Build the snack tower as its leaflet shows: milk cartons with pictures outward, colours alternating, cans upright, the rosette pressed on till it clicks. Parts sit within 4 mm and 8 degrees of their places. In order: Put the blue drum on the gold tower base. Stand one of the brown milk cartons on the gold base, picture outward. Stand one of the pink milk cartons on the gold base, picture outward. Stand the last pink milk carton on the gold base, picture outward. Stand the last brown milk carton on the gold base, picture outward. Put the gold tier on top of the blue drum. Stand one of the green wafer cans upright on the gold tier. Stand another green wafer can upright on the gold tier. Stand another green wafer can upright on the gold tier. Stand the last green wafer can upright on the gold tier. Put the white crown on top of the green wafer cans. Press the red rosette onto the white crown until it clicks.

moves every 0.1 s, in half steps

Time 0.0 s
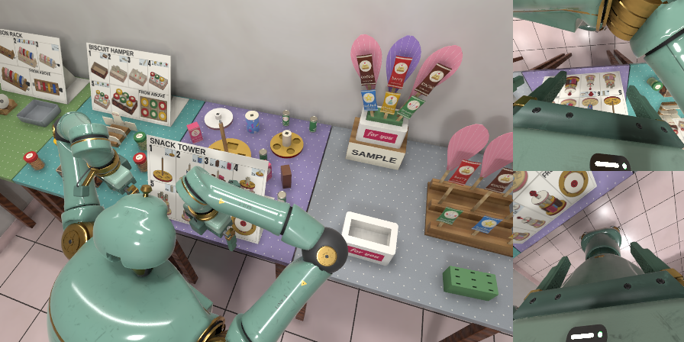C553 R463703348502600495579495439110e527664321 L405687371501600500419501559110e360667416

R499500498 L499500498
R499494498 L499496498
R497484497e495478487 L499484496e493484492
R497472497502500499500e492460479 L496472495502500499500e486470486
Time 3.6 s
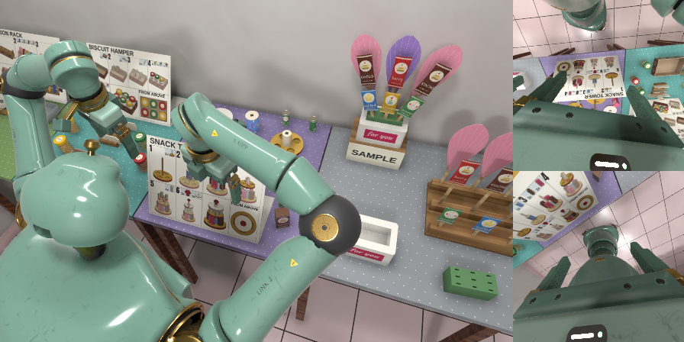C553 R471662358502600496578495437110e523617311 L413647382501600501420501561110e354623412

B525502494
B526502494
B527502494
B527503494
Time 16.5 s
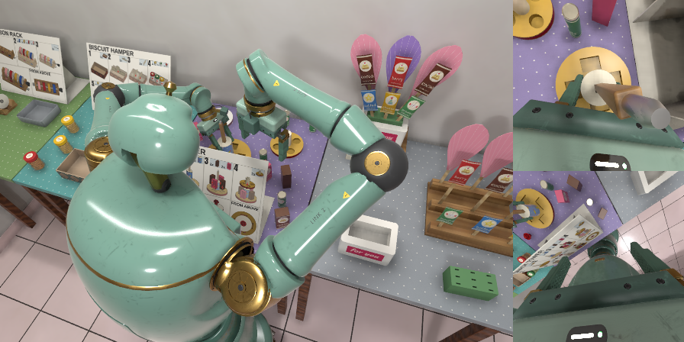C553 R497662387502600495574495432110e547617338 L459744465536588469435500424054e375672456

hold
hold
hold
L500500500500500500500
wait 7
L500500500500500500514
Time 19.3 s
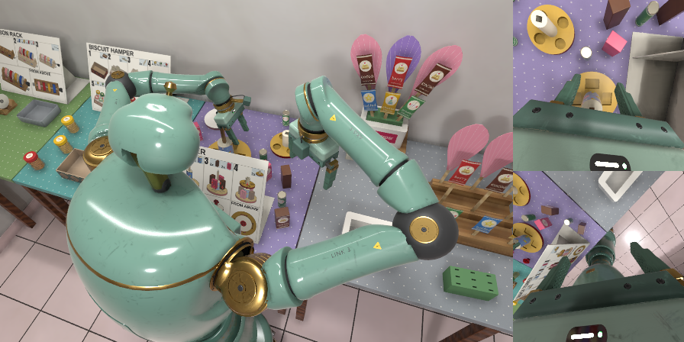C553 R524667372501600496556496418110e561626309 L476725459530594485454500411063e389664460

R594514446497522499500 L584512453508460521500
R594514446497522499500 L583516452507460523500e628488495
R592516447499522498500 L582518450506462522500
R588516452499522498500 L582518450503464521503
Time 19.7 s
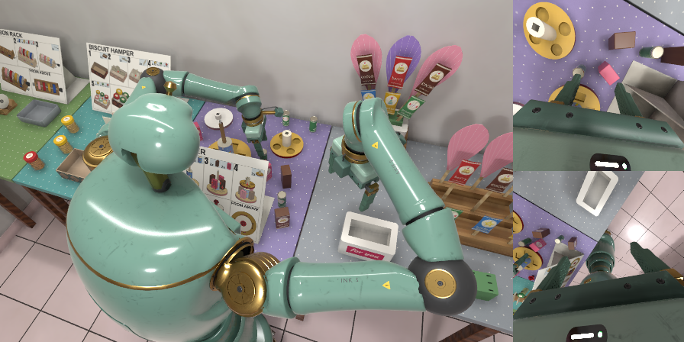C553 R547671359500600495540496408110e564632291 L497729447514599498487500401063e417662459

R582514454499520498500 L580522449501466521500
R573512459499518498500 L572528455501470517496
R566510462499516498500 L557532462501478511500
R555506467499514498500 L535532475501486506500
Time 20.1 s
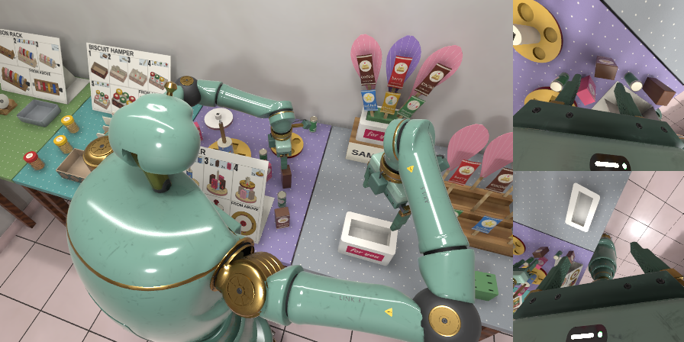C553 R562674350499600495528495404110e563638281 L512734438501600500508500400062e441665449

R543504475499510498500 L517530485
R524502486499506498500 L506518493500498500500
hold
R500498500
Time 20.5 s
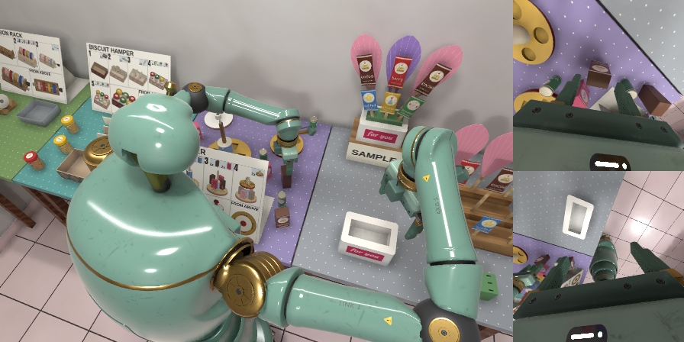C553 R570675346499600495521495402110e562640278 L515740435498600501513501401062e445668447

L500498500
hold
hold
hold
hold
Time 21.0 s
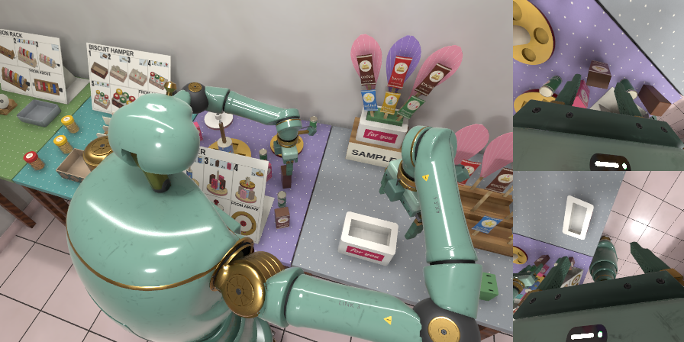C553 R570675346499600495521495402110e562639278 L515740435499600501513501401062e445668447

hold
R497498499
hold
L498498501
R500498500
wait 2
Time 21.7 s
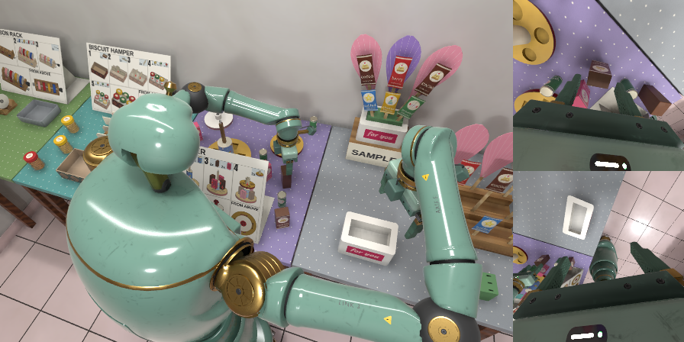C553 R570675346499600495521495402110e562639278 L515739435499600501513501401062e445668447

L499510498
L498520496
L496528497
L497532499
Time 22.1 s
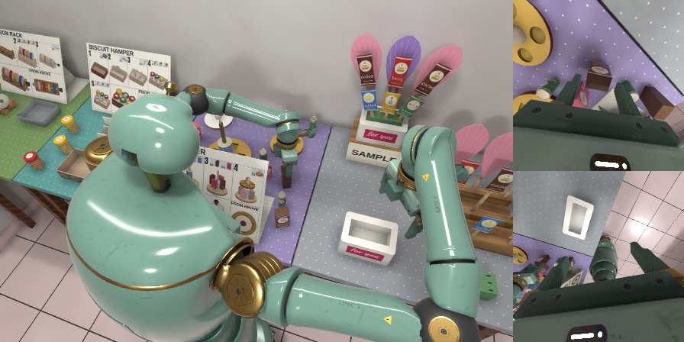C553 R570675346499600495521495402110e562639278 L515743435499600501513501401062e445670447

L497532499500498500500
L498528501
L498520501
L498512501
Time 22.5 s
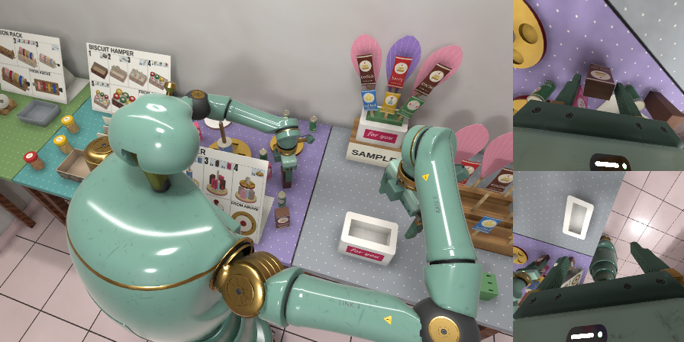C553 R570675346499600495521495402110e562639278 L515750435498600500514501401062e445674446

hold
hold
L498498501500500500473
hold
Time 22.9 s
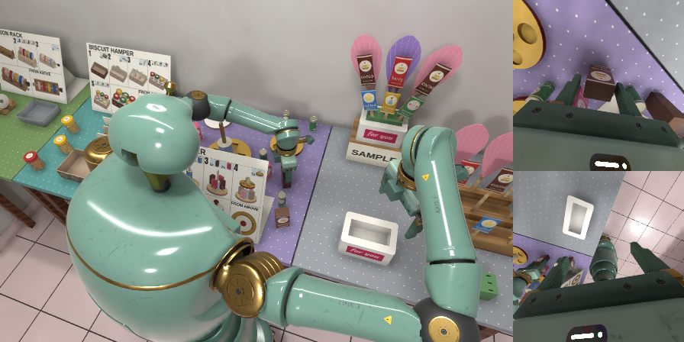C553 R570675346499600495521495402110e562639278 L515750435499600500514501401053e445674446

hold
L499500498
hold
hold
L499478498
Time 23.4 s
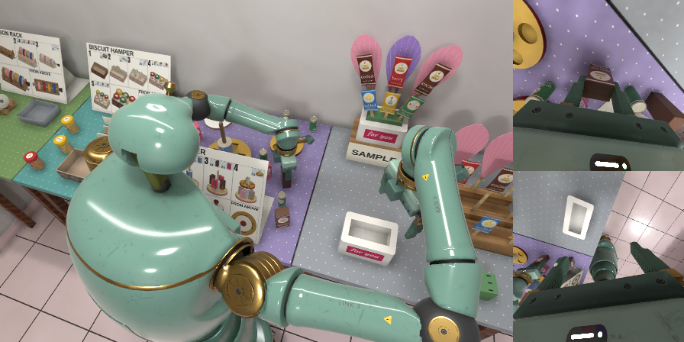C553 R570675346499600495521495402110e562639278 L515750435498600501514501401045e445674446

L497450499500502500500
L493422503500506500500
L486406504500512500500
L477400511500516500500
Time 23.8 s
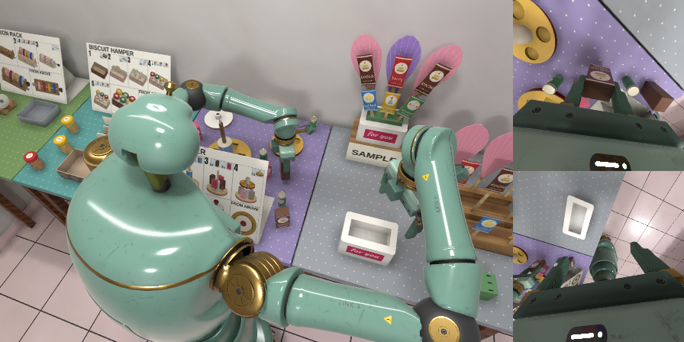C553 R570675346499600495521495402110e562639278 L513735436499600501509501400045e443664449

L463408520498518501500
L443436534498520501500
L425468547500520500500
L415504554500520500500
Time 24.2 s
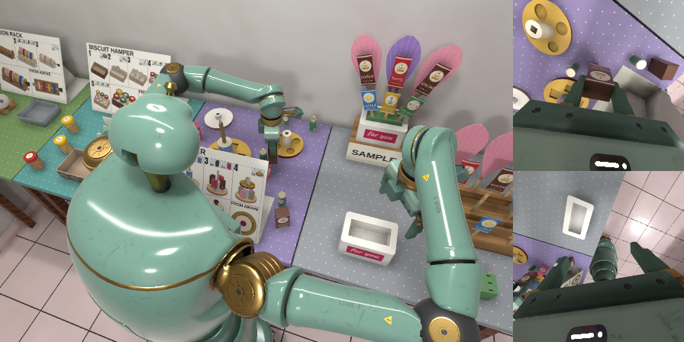C553 R570675346499600495521495402110e562639278 L501721443500600501494501400045e429654455

L417532553499520503500
L418546552499522503500
L424550549500520500500
L428550545500516500500
